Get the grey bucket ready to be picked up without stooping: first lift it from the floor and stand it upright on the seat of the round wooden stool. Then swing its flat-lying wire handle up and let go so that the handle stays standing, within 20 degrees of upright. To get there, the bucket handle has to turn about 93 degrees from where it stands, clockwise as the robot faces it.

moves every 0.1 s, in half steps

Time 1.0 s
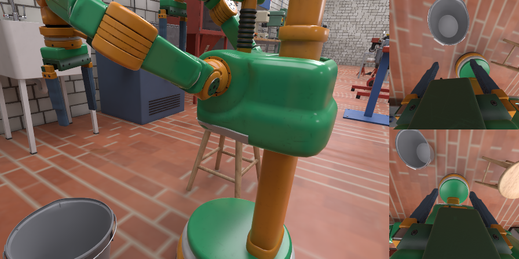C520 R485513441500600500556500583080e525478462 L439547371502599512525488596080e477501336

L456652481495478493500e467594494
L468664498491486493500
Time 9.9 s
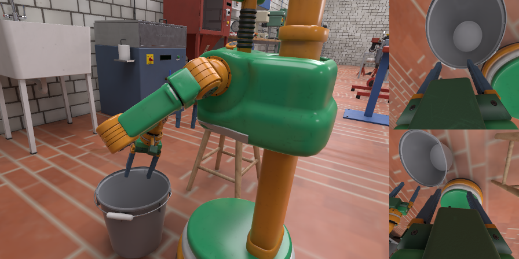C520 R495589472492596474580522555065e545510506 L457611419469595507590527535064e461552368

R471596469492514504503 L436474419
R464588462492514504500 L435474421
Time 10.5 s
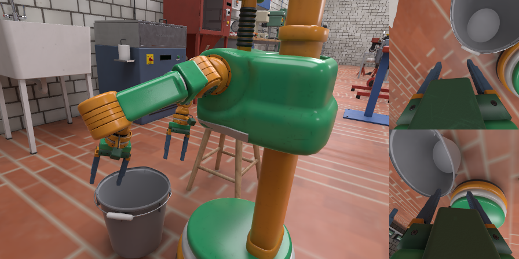C520 R484618458486593466587528541064e528528500 L439604397469595506590527535064e464534346

R474556469495510503500 L493498489
R484532482
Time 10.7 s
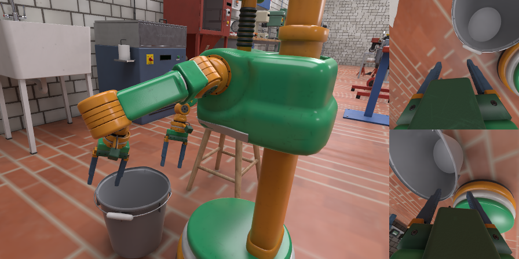C520 R482623455485592464588529537064e526534497 L439604397469595506590527535064e464533345

hold
hold
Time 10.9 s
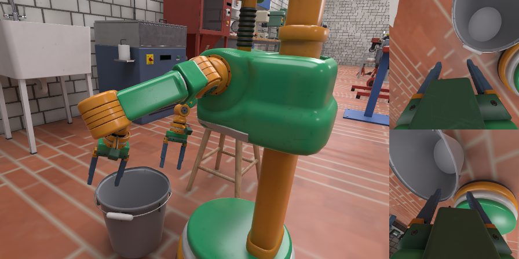C520 R482624455484592465588529537064e525535496 L439604397469595506589527535064e464533345

hold
R497524500
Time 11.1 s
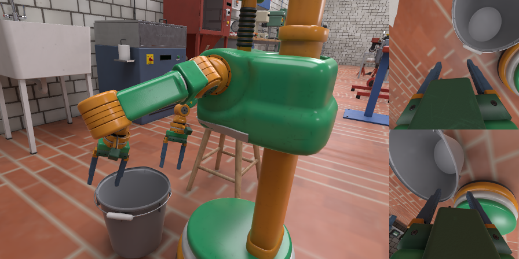C520 R482624455484592465588529537064e525535496 L439604397469595506589528535064e464533345

R495548496
R494560495
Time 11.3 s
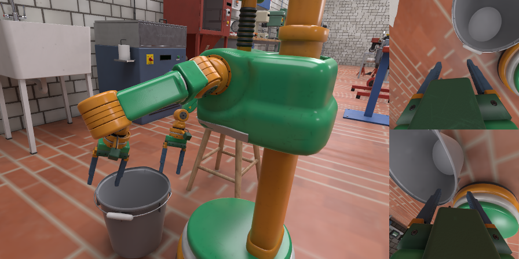C520 R481630455484592465588529537064e525539494 L439604397469595506589528535064e464533345

R492562494500502503500
R493558489
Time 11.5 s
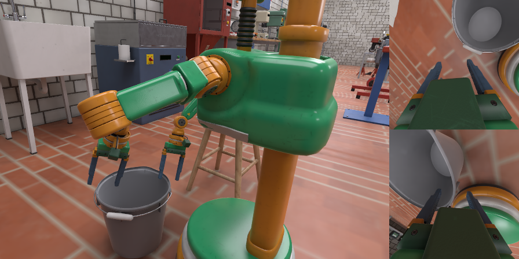C520 R480636454484592464588530537064e524545491 L439604397469595506589528535064e464533345

R493548487
R493538489
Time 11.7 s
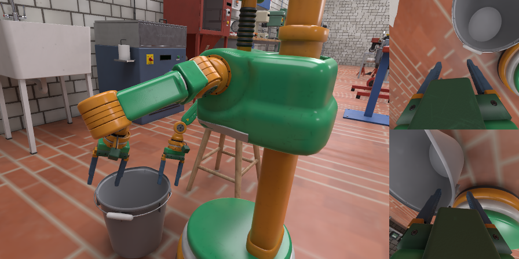C520 R479642452484592464588530537064e524550487 L439604397469595506589528535064e464533345

R495528491
R497514495
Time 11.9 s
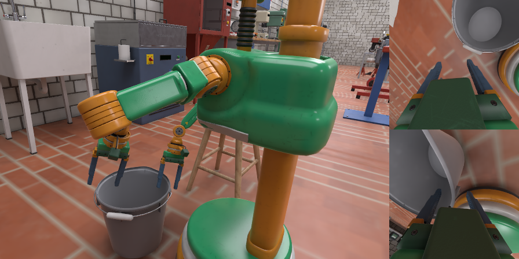C520 R479645451483592465588530537064e524553484 L439604397469595506589528535064e464533345

hold
hold
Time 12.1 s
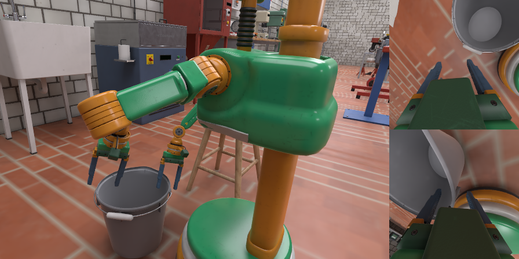C520 R479645451483592465588530537064e524553483 L439604397469595506589528535064e464534345

R502500501500500500460
R502500501500500500460
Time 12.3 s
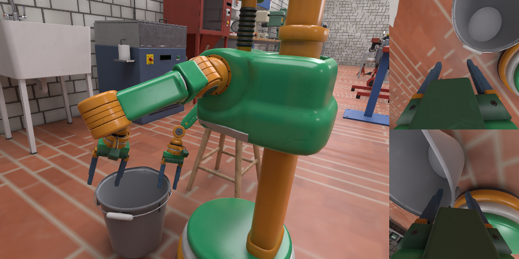C520 R479645451483592465588530537046e524553483 L439604397469595506589528535064e464534345

R501500498500500500460
R501500498500500500465
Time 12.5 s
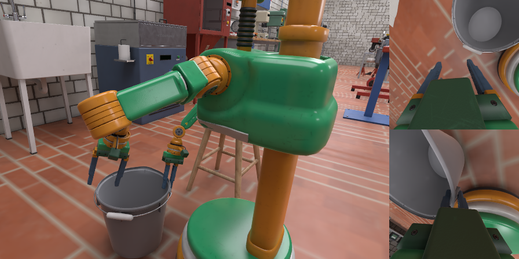C520 R479645451483592465588530537009e524553483 L439604397469595506589528535064e464534345

hold
hold
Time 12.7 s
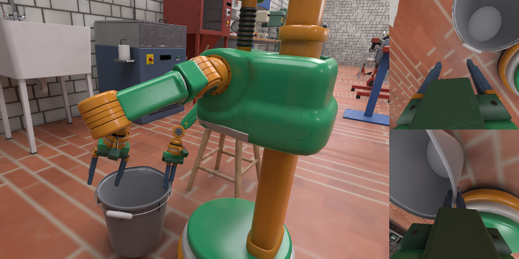C520 R479645451484592465588529537008e523553483 L439604397469595506589528535064e464534345

hold
hold
R500498500 L502496501
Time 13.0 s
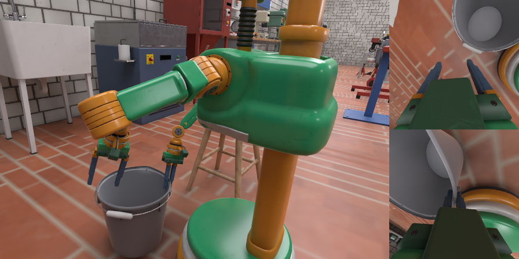C520 R479645451485593465589528537008e523553482 L439604397469595506589528535064e464534345

R500492500 L502492501
R497484500e501484506 L501484498e498484499
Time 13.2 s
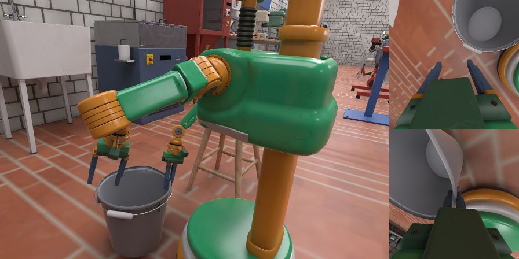C520 R479645451485593466589528537008e523552483 L439604397469595506589527535064e464533345

R498474499e500476503 L501476498e500474500
R500466500e503470502 L500468500e499468502
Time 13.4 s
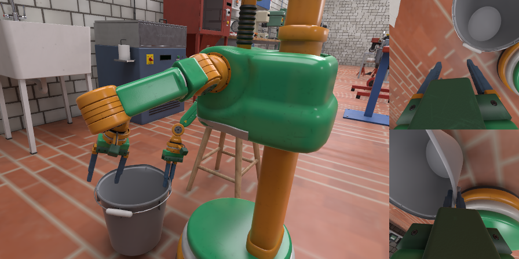C520 R479642451485593466589528537008e522550483 L439601397469595506589528535064e464530345

R501458498e505462507 L503464500e499464502
R501452498498500506500e504456508 L503456500e500460500
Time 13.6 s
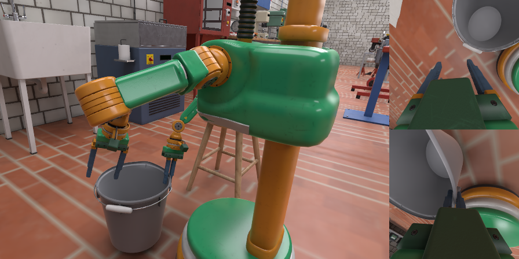C520 R479638451485593466589528537008e522545483 L439597397469595506589528535064e464526345

R500446500e505452509 L502450501e500456500
R500440500496500505500e503448510 L500444500e500452500
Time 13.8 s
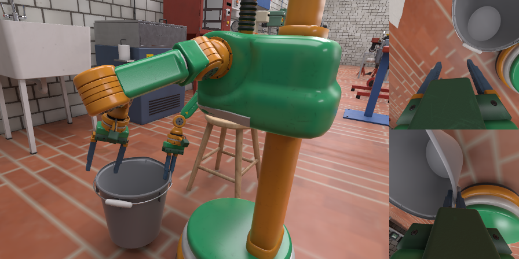C520 R479633451484592466588529537008e523540484 L439592397469595506589528535064e464521345

R498446499e502452507 L501448498e500454500
R500454497e503458502 L503456500e500456500
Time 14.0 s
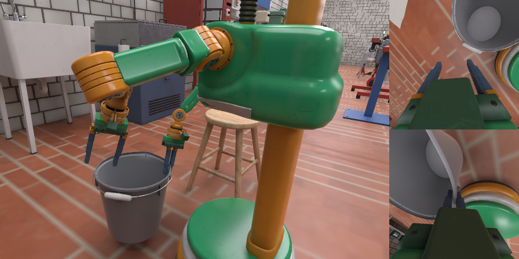C520 R479627451484592465588529537008e522534485 L439586397469595506589527535064e464516345

R501454498e503458502 L502456501e499456502
R501454498e505458504 L502456501e499456502
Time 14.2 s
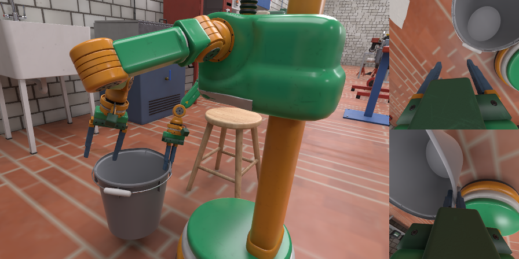C520 R479622451484592465588529537008e522529485 L439581397469595506589527535064e464511345

R500452500e503458502 L503456500e500456500
R500454500e503460502 L500456500e500458500
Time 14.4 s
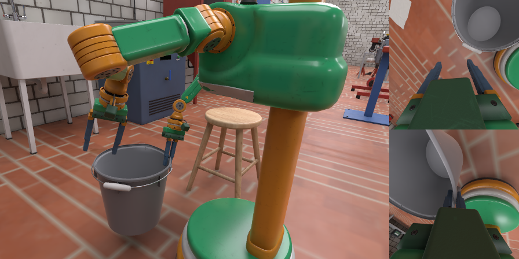C520 R479617451484592465588529537008e522524484 L439576397469595506589528535064e464506345

R500452500e505458504 L500454500e500456500
R501452498e505458504 L503454500e500456500
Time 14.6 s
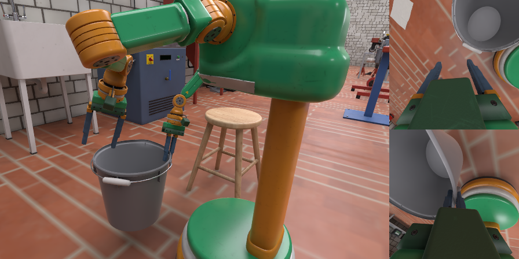C520 R479612451484592465588529537008e522520485 L439571397469595506589527535064e464502345

R501452498e503456502 L503454500e500456500
R501452498e503456502 L503454500e500456500
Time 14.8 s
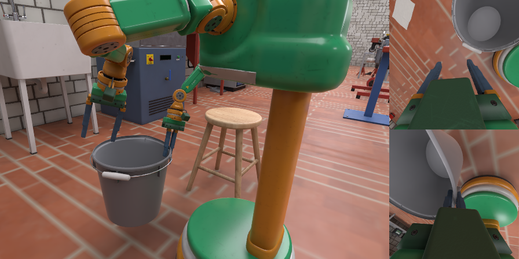C520 R479607451484592465588529537008e522514485 L439566397469595506589528535064e464497345

R500450500e505456504 L502454501e499456502
R500450500e505456504 L502452501e499454502
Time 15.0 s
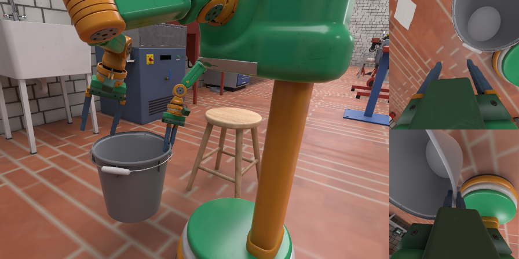C520 R479602451484592465588529537008e522509485 L439561397469595506589528535064e464492345

R500450500498500506500e505456504 L503452500e500454500
R500452500e503456502 L503454500e500456500
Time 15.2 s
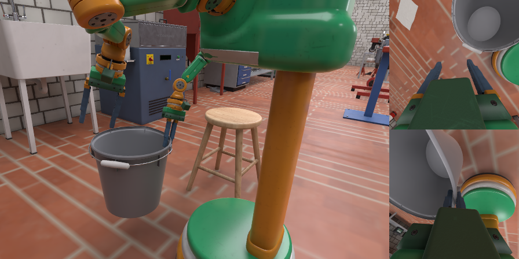C520 R479597451483592465588530537008e522504485 L439556397469595506589528535064e464486345

R501452498e502458501 L502456501e499456502
R501452498e503458500 L500454500e499456502
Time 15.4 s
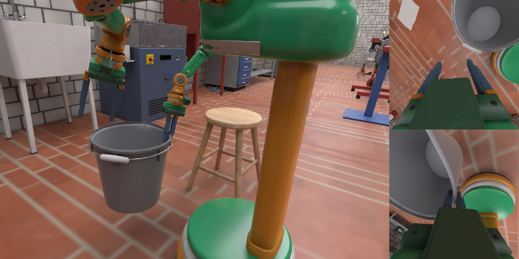C520 R479594451483592465588530537008e522499485 L439553397469595506589528535064e464482345

R500454500e504460501 L501456498e500456500
R502452501e503458502 L503454500e500456500
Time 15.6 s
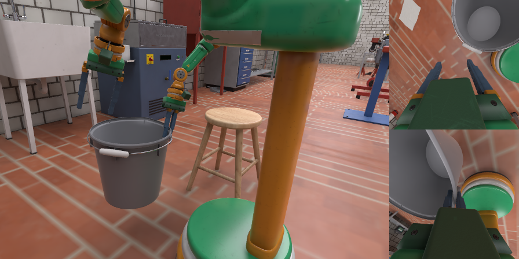C520 R479588451483592465588530537008e522495485 L439547397469595506589527535064e464477345

R503450500e503456502 L503452500e499454502
R501450498e503458502 L502454501e499454502
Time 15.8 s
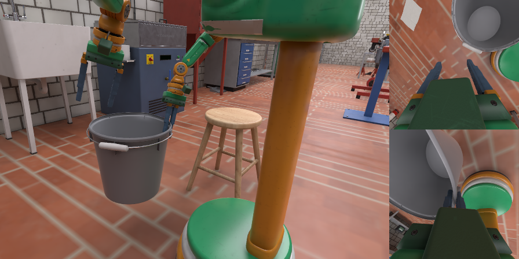C520 R479582451483592465588530537008e522489485 L439541397469595506589528535064e464472345

R501450498e503460502 L502454501e499456502
R501452498e503458502 L503454500e500456500
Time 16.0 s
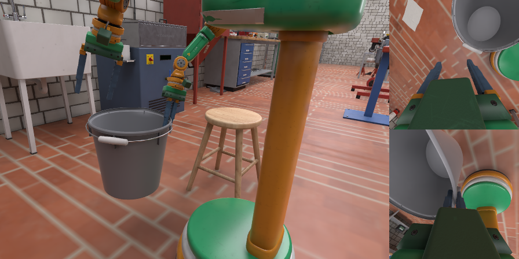C520 R479577451483592465588530537008e523484485 L438536397469595506589527535064e464467345

R500452500e503460500 L503454500e500456500
R500452500e503460500 L503456500e499456502
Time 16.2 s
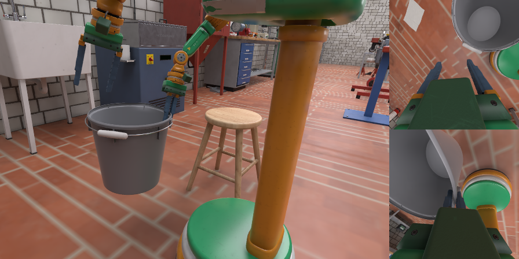C520 R479574451483592465588530537008e523480485 L439533397469595506589528535064e464462345

R501456498e504462498 L503458500e499458502
R503464500e505468494 L503464500e499460502
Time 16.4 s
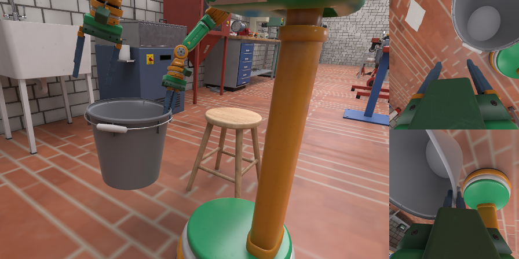C520 R479568451483592465588530537008e523475484 L439527397469595506589528535064e464457345

R503470500e504474495 L503472500e499468502
R500476500 L502480501
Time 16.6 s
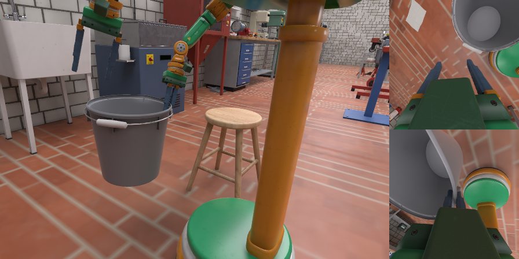C520 R479565451483592465588530537008e523472483 L439524397469595505589528535064e464453345

R501484498e502492501 L502486501e499490502
hold
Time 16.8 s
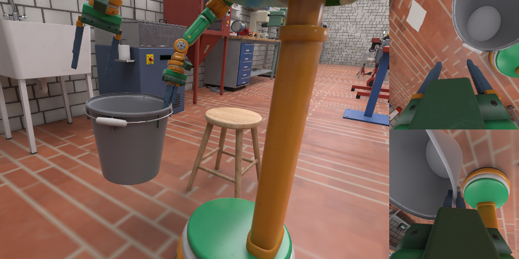C520 R479564451483592465588530537008e523470483 L438523397469595506589528535064e464452345

hold
hold
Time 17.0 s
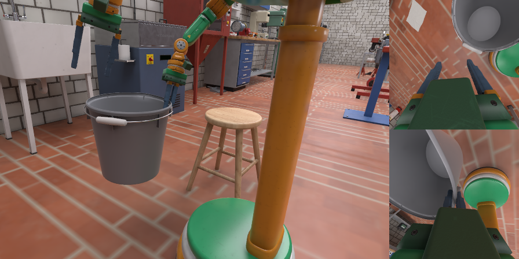C520 R479564451483592465588530537008e523470483 L439523397469595505589527535064e464452345

hold
R507478521498506503500
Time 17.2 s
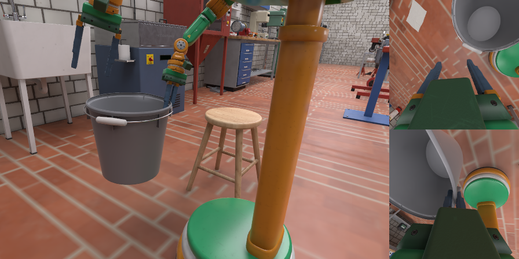C520 R479563451483592465588530537008e523470483 L439522397469595506589528535064e464452345

R515456542496514502500
R523440561496520499500
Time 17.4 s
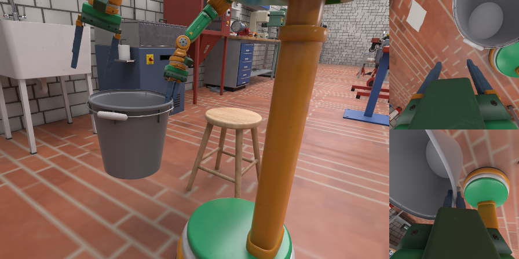C520 R480559456482592465590530532008e525466489 L438522397469595506589527535064e464452345

R531432573496524499500
R533430577496526499500
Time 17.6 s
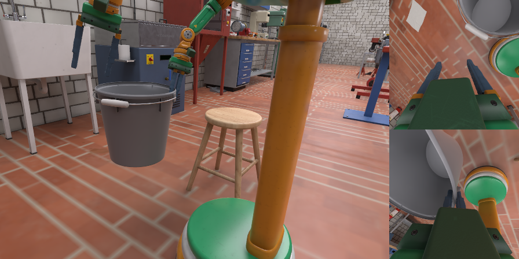C520 R483552464480592466593529523008e529459497 L439522397469595506589527535064e464452345

R536432574496526499500
R539434574497526498500
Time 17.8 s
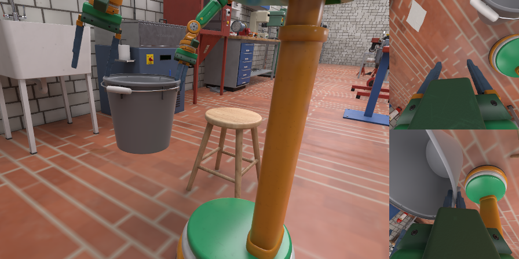C520 R487545472478592467595528514008e536453503 L439522397469595506589527535064e464451345

R546434574498526499500
R554440573499526502500e589466527
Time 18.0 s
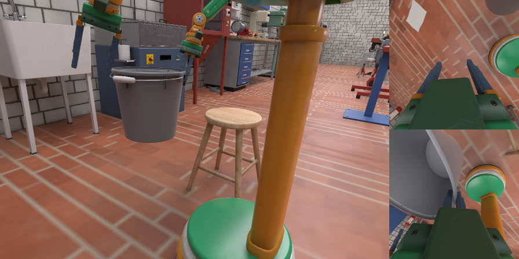C520 R492538480476592468596526504008e544448507 L439522397469595506589527535064e464451345

R560444576499526502500e602476517
R567450576499526502500
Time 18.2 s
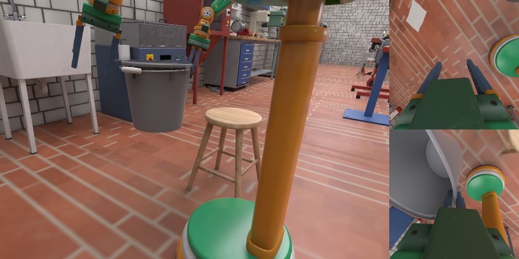C520 R499532489474592470596526495008e555445509 L439522397469595506589527535064e464452345

R573454575500528503500
R581462572500528503500 L501500498
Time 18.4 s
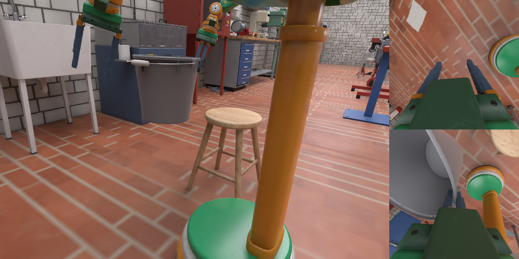C520 R506527497470592473595526485008e567443508 L439522397469595506589528535064e464452345

R588468567499528502500
R594478559502528501500
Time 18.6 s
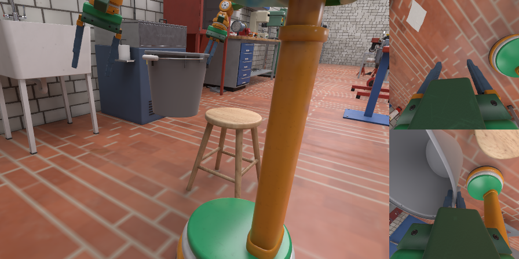C520 R513524503468591475594526477008e578442505 L439522397469595506589528535064e464452345

R597486551502528501500
R600492541500526500500
